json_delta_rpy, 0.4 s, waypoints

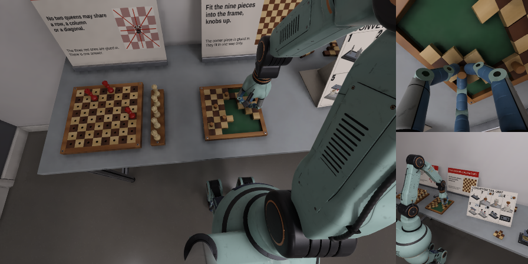R 364 -26 42, -1 -1 -100, 93 38 -1, 10, tips 0 -13 146, 11 6 146, -11 6 146. Base. Head -5 69. Camera 29 205 627, 36 -3 -93, -9 -100 0

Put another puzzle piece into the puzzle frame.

{"arm": {"position": {"x": 0.8, "y": 0.7, "z": -5.6}, "grip": 0.00, "thumb": {"thumb_x": 0.0, "thumb_y": 8.7, "thumb_z": -4.2}, "index": {"index_x": -12.7, "index_y": -5.4, "index_z": -6.9}, "middle": {"middle_x": 11.3, "middle_y": -7.6, "middle_z": -7.0}}, "base": {"forward": -0.2, "left": 0.0, "turn_left": 0.0}}
